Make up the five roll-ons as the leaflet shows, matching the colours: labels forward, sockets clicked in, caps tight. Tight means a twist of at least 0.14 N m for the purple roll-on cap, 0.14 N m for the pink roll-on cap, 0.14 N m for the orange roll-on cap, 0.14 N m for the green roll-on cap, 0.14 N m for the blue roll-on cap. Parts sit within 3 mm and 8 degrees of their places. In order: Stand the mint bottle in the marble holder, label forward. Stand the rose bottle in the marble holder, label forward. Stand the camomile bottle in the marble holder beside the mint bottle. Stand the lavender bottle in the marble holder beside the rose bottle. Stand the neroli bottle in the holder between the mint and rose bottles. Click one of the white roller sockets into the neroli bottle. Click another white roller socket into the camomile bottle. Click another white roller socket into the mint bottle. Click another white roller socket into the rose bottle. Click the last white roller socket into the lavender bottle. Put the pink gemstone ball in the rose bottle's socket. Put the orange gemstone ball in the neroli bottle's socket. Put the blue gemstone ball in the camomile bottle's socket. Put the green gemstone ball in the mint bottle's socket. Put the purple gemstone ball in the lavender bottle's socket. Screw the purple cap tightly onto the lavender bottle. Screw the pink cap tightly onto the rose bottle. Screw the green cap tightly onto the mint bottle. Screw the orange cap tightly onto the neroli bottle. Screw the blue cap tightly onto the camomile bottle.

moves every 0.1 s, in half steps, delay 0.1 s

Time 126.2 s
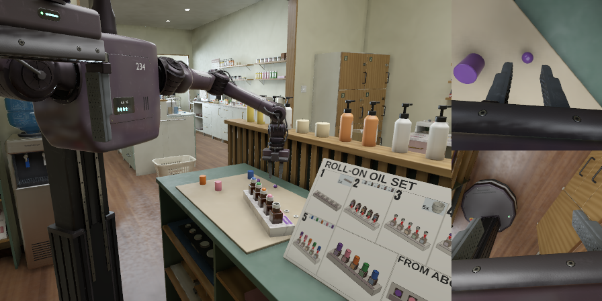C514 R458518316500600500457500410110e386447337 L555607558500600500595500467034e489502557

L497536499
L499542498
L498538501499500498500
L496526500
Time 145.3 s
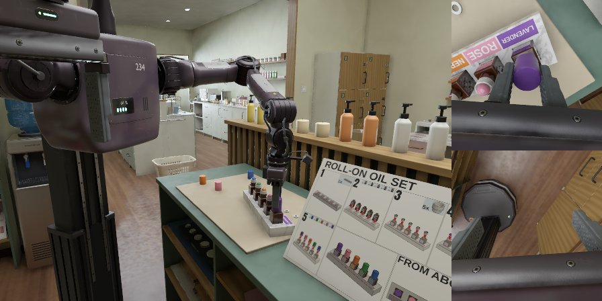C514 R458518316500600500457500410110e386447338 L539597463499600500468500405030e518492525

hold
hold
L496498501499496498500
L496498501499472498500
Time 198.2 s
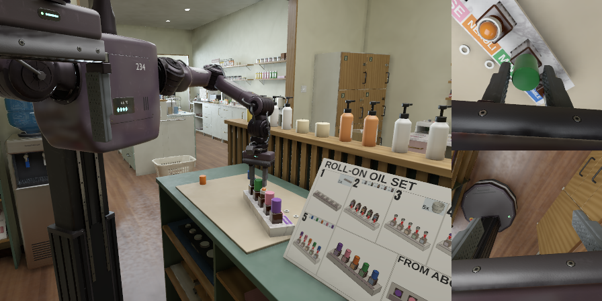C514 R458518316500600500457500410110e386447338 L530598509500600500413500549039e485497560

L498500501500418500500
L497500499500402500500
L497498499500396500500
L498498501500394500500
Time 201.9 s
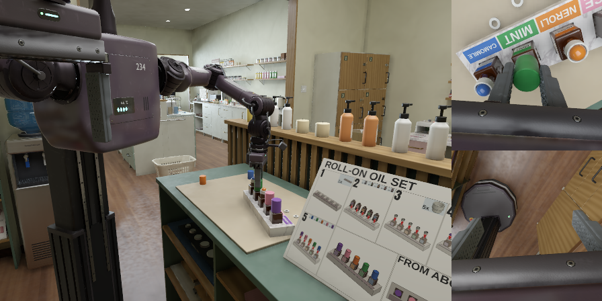C514 R458518316500600500457500410110e386447338 L530598509500600500460500408030e485497559

L496500501501606502500
L496500501500606500500
L496500501500606500500
L496500501500606500500
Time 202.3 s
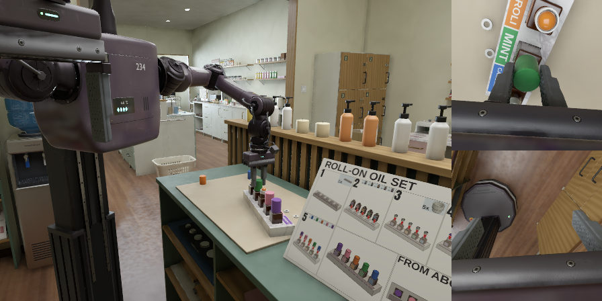C514 R458518316500600500457500410110e386447338 L530598509500600500406500467030e485497559

L496500501500602500500
L496500501503586501500
L497500503503564501500
L497500503501534502500
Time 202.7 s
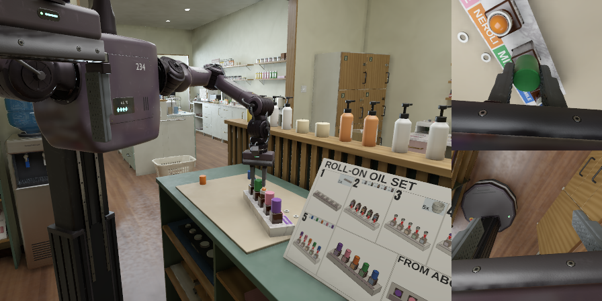C514 R458518316500600500457500410110e386447338 L530598509501600500406501533030e485497559

L497500503500510500500
hold
hold
L499500503501500502514
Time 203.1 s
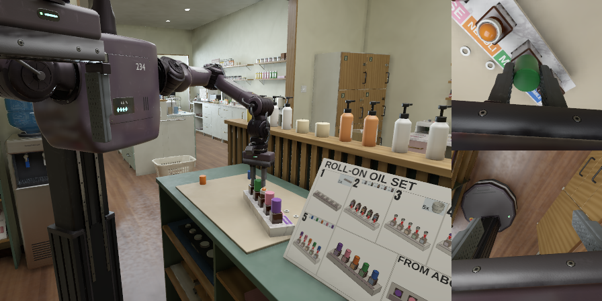C514 R458518316500600500457500410110e386447338 L530598509501600500416501553030e485497559

L499500503501500502509
hold
hold
hold
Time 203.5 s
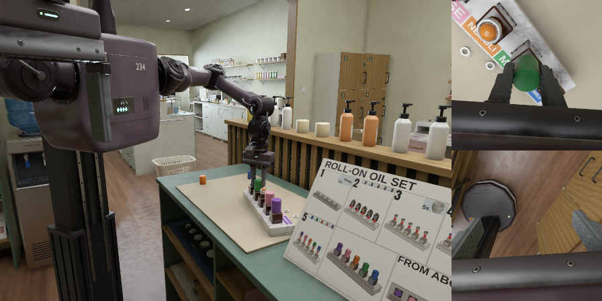C514 R458518316500600500457500410110e386447338 L530598509500600500416500554032e485497559

hold
L499498498500494500500
L497498499500470500500
L497498499499442498500
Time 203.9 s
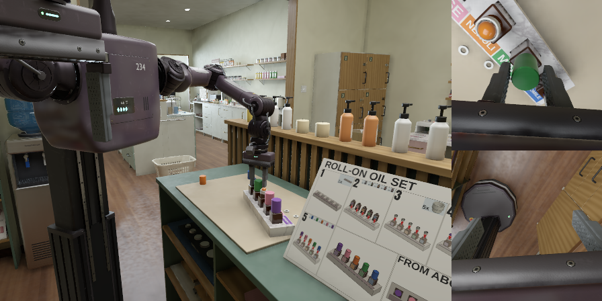C514 R458518316500600500457500410110e386447338 L530598509500600500415500552039e486497559

L498498501499418498500
L498498501500402500500
L498500501500396500500
L498500501500394500500
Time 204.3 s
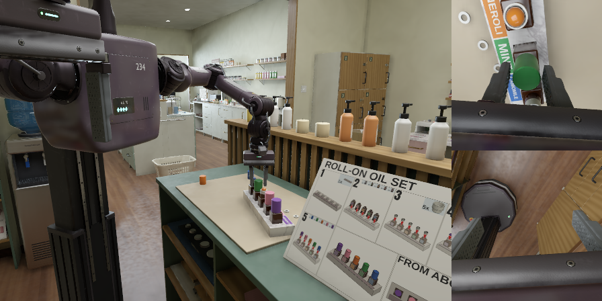C514 R458518316500600500457500410110e386447338 L530598509500600500400500496039e485497559

L498498501500394500500
L496498500500394500500
L496500500500394500500
L498500501500394500500
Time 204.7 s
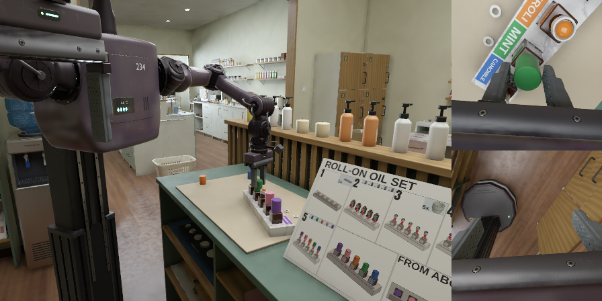C514 R458518316500600500457500410110e386447338 L530598509500600500435500424039e486497559

L500498500500396500500
L498498501500396500500
L498498501500394500500
L498498501500394500500
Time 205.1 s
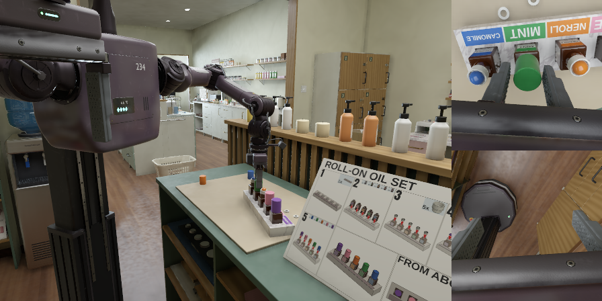C514 R458518316500600500457500410110e386447338 L530598509500600500510500401039e486497559

L497500499500394500500
L497500499500394500500
L496498501500394500500
L496498501502398499500
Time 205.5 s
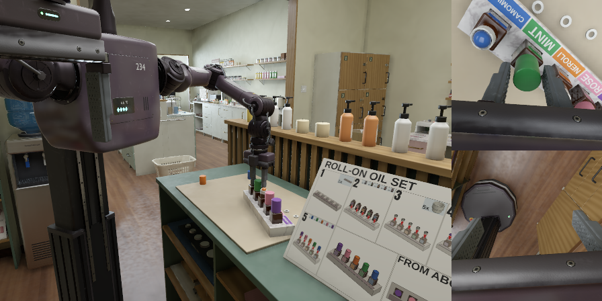C514 R458518316500600500457500410110e386447338 L530598509500600500573500432039e486497559

L498498501502416499500
L498498501500436500483
L498500501500464500500
hold
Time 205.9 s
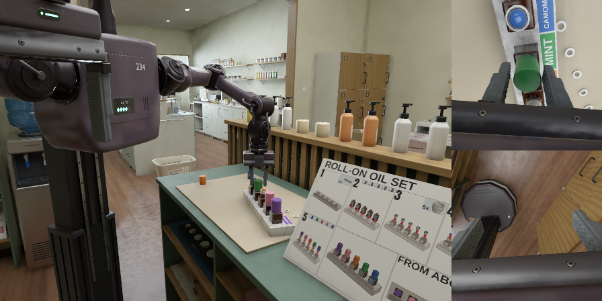C514 R458518316500600500457500410110e386447338 L530598509500600500600500500039e486497559

hold
L497498499
hold
L498498501500506500500
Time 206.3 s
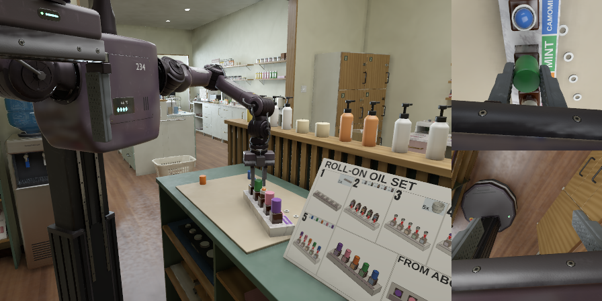C514 R458518316500600500457500410110e386447338 L530598509500600501600500505030e486497559

L498498501498528501490
L497498499500556500500
L497498499500580500500
L496498500500594500500
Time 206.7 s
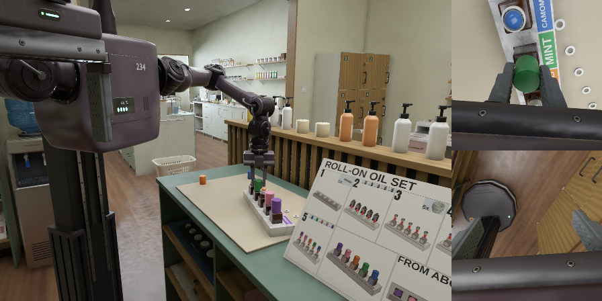C514 R458518316500600500457500410110e386447338 L530598509500600500599500490030e486497559

L496498500498598501500
L496498500498600501500
L496498500500602500500
L496498500500602500500
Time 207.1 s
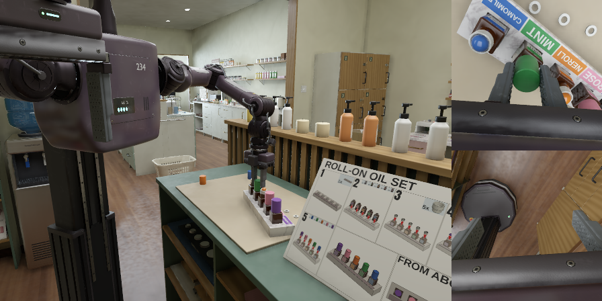C514 R458518316500600500457500410110e386447338 L530598509500600500561500421030e486497559

L496498500501600502500
L496498501501600502500
L496498501500602500500
L496498501500602500500
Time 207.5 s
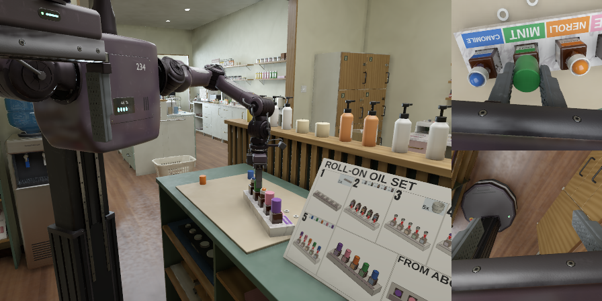C514 R458518316500600500457500410110e386447338 L530598509500600501497501400030e486497559

L496498501500600500500
L496498501501600502500
L496498501501602502500
L498498501500600500500
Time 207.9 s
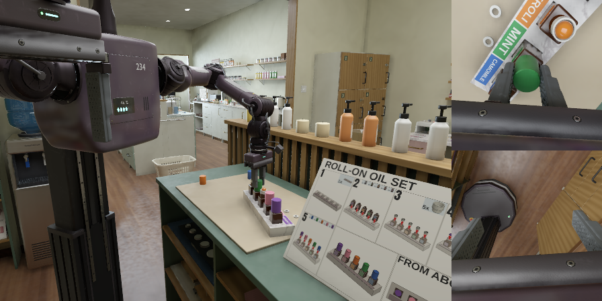C514 R458518316500600500457500410110e386447338 L530598509501600500428500431030e486497559

L496498501500588500500
L496498501501574502500
L496498501501556502500
L496498501500536500500
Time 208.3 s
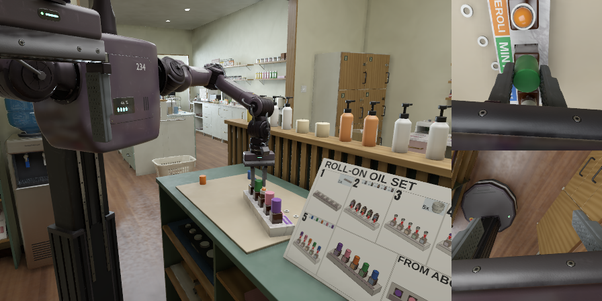C514 R458518316500600500457500410110e386447338 L530598509500600500400500501030e486497559

L497500499500520500500
hold
hold
L496498500500516500500
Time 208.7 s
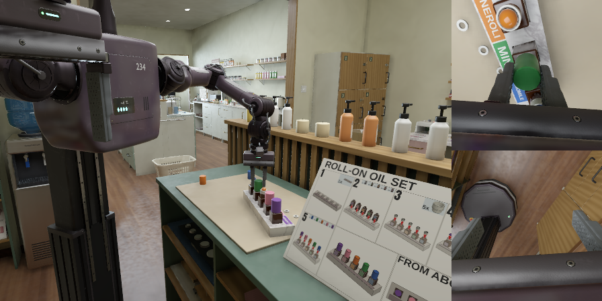C514 R458518316500600500457500410110e386447338 L530598509500600500402500517030e486497559

L496498500500530500500
L496498500500522500500
hold
hold
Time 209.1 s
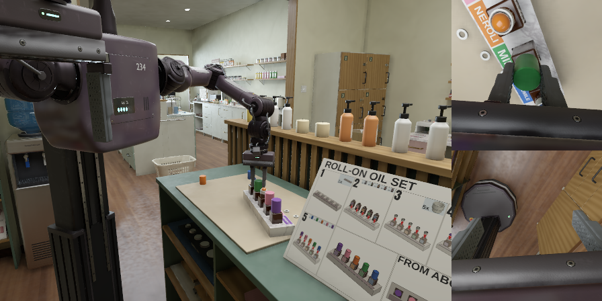C514 R458518316500600500457500410110e386447338 L530598509500600500405500530030e486497559

L496500501500516500500
L496500501500530500500
L496498500501522502500
L496498500
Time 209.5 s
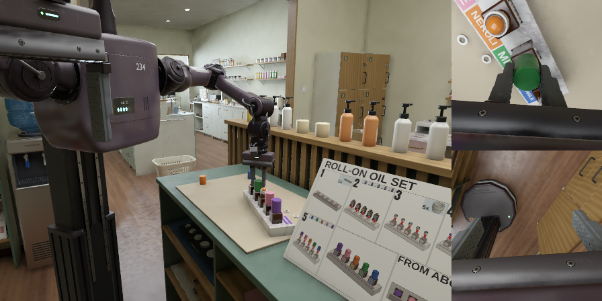C514 R458518316500600500457500410110e386447338 L530598509501600500408501538030e486497559

hold
hold
L496498500498502501515
hold
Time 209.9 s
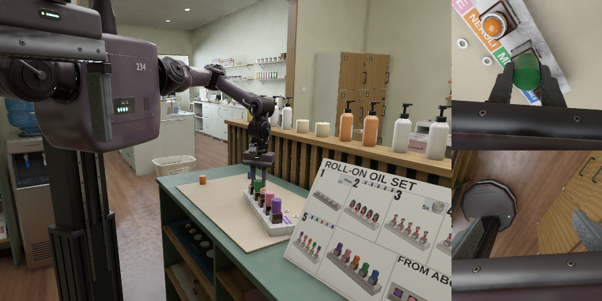C514 R458518316500600500457500410110e386447338 L530598509500600500410500543029e486497559

hold
hold
hold
hold
L498498501500502500500
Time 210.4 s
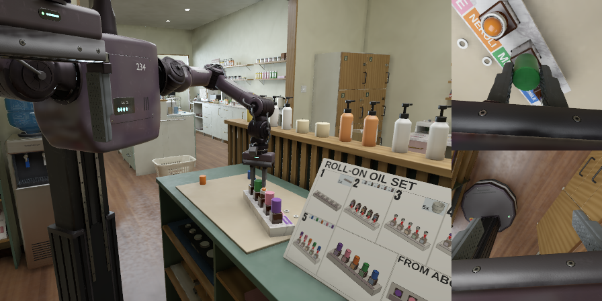C514 R458518316500600500457500410110e386447338 L530598509500600500410500543039e486497559

hold
L500494500
L500474500
L495450504500498500500
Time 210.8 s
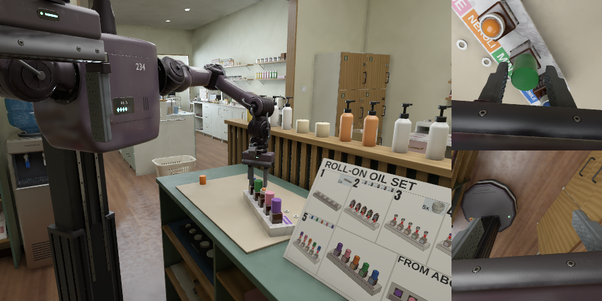C514 R458518316500600500457500410110e386447338 L530598509500600500410500544044e486497559

L479436519500490500500
L462440539500478500500
L447468557500468500500
L435500571500460500500
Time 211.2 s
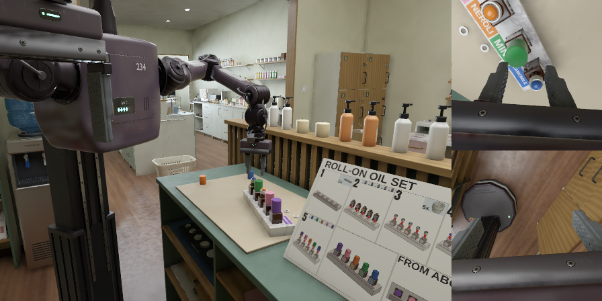C514 R458518316500600500457500410110e386447338 L526586514500600500407500536044e479485561

L431514575500458500500e439432498
L433518576500458500500e439446498
L433518576499456498500
L431518577500456500500
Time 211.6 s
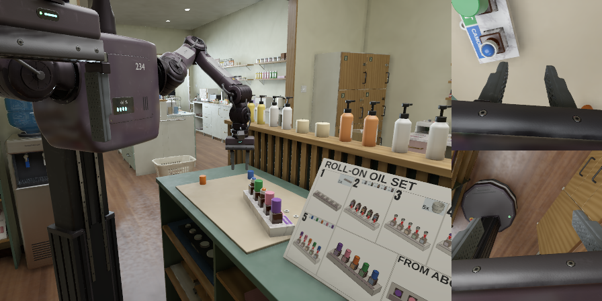C514 R458518316500600500457500410110e387447338 L512588530500600500400500506044e465469561

L431518575500458500500
L431518575500458500500
L431518577500458500500e463484493
L431518577500458500500e466490496
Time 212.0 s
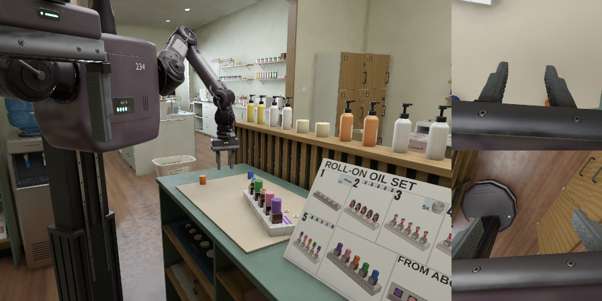C514 R458518316500600500457500410110e387447338 L499592545500600500403500476044e456461558

L432518574500458500500e471494497
L431518575500458500500e474498500
L432520574500458500500e477506503
L437522570500462500500e483512507
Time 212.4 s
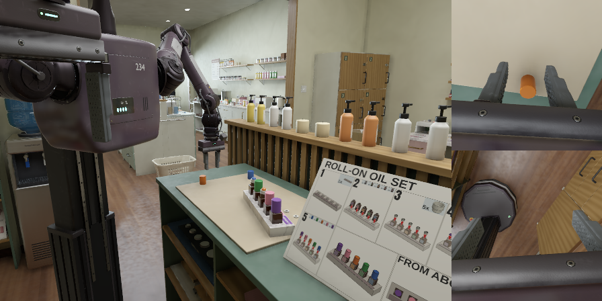C514 R458518316500600500457500410110e387447338 L484596561500600500416500446044e449459558

L453526551500472500500e491518510
L469528531500482500500
L486518514502492499500
hold
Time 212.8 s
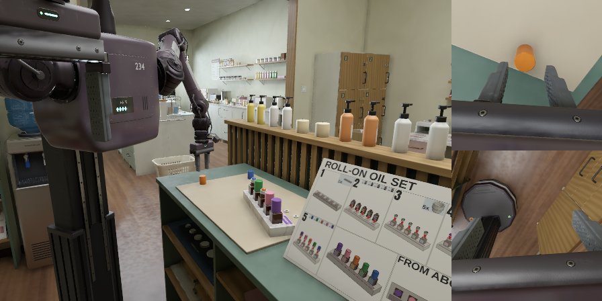C514 R458518316500600500457500410110e387447338 L472603575500600499433499426044e446463560

hold
L497498499500500500500
L496498501
hold
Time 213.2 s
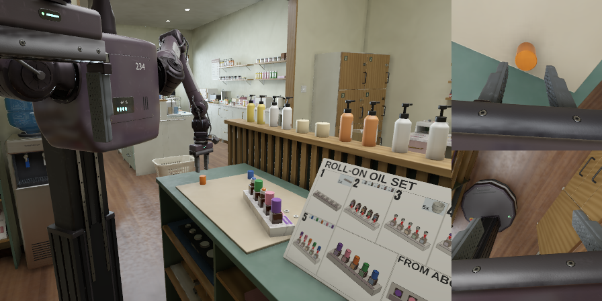C514 R458518316500600500457500410110e387447338 L471603576500600500434500425044e446464560

hold
hold
L501500497
hold
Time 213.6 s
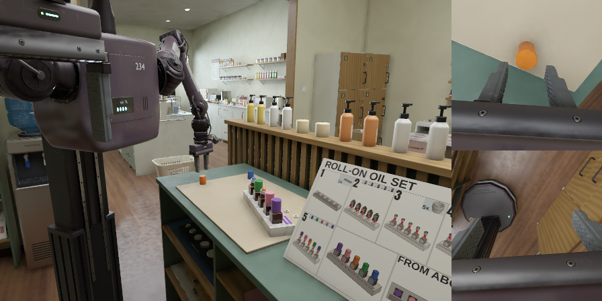C514 R458518316500600500457500410110e387447338 L471603576500600500434500425044e446464560

hold
L498500501
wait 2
L500520500
L500542500
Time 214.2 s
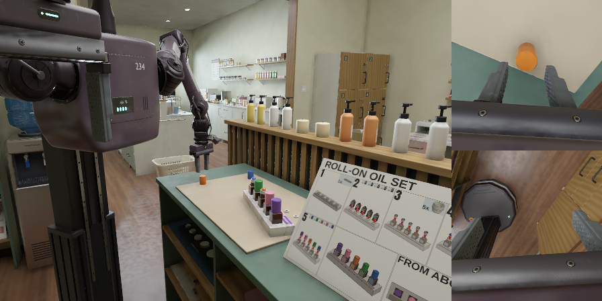C514 R458518316500600500457500410110e387447338 L472603576500600500434500425044e447464560

L498548501
L499544503
L498528501
L497512499e500512504
